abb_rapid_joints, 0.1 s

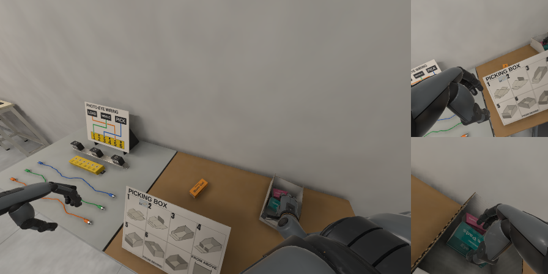R joints -25 81 -55 109 -31 -73 154, 259 -513 46, 20 -31 -93, 50 -78 37, 64, tips 17 6 124, 27 87 125, 6 87 125, -16 87 121. L joints 116 117 -132 121 -52 45 147, 421 252 369, -16 -20 -97, -78 63 0, 43, tips 17 -17 123, 26 -76 125, 6 -76 124, -15 -77 121. Torso joints 844. Base. Camera 126 -34 760, 70 -31 -64, -41 -91 0
T_ROB_R: MoveAbsJ [-24.8,81.4,-55.1,109.0,-30.8,-72.6,153.6], vmax, fine, tool0;
T_ROB_R: g_MoveTo 63.9;
T_ROB_R: Set_thumb [17.1,6.3,123.5];
T_ROB_R: Set_index [27.2,86.7,124.7];
T_ROB_R: Set_middle [5.6,86.8,124.7];
T_ROB_R: Set_ring [-16.2,86.9,121.0];
T_ROB_L: MoveAbsJ [115.8,116.9,-131.6,120.6,-51.5,44.7,146.6], vmax, fine, tool0;
T_ROB_L: g_MoveTo 43.1;
T_ROB_L: Set_thumb [16.8,-16.8,123.5];
T_ROB_L: Set_index [26.2,-76.2,124.7];
T_ROB_L: Set_middle [5.6,-76.5,124.5];
T_ROB_L: Set_ring [-15.3,-76.8,120.9];
Set_torso [844.3];
Set_base [0.0,0.0,0.0];

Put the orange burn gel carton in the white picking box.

T_ROB_R: MoveAbsJ [-24.2,82.4,-54.1,107.3,-29.8,-70.2,153.8], vmax, fine, tool0;
T_ROB_R: g_MoveTo 63.7;
T_ROB_R: Set_thumb [17.0,6.0,123.5];
T_ROB_R: Set_index [27.0,87.0,124.7];
T_ROB_R: Set_middle [5.6,86.7,124.7];
T_ROB_R: Set_ring [-16.5,86.4,120.9];
T_ROB_L: MoveAbsJ [115.8,117.0,-131.6,120.6,-51.6,44.7,146.6], vmax, fine, tool0;
T_ROB_L: g_MoveTo 42.9;
T_ROB_L: Set_thumb [16.9,-17.2,123.4];
T_ROB_L: Set_index [26.6,-76.4,124.4];
T_ROB_L: Set_middle [5.6,-76.5,124.4];
T_ROB_L: Set_ring [-15.4,-76.8,120.9];
Set_base [0.2,0.0,0.0];
